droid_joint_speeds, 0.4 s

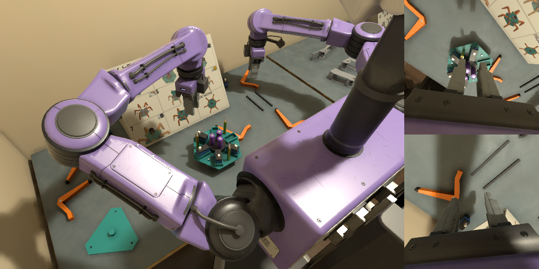R joints 97 50 82 84 -50 -108 10, 569 -291 111, -2 0 -100, -84 54 1, 46. L joints 123 35 74 108 -32 -103 -45, 436 86 216, 1 0 -100, 55 -83 0, 24. Torso joints 691. Base. Camera -47 360 745, 54 -35 -77, -56 -83 -2

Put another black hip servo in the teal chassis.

[-0.09, -0.87, -0.17, -1.15, 0.11, 0.19, 1.06, 0.51, 0.07, 0.36, -0.22, -0.39, -0.05, -0.19, 0.09, 0.75, 0.001, 0.000, 0.000, 0.000]
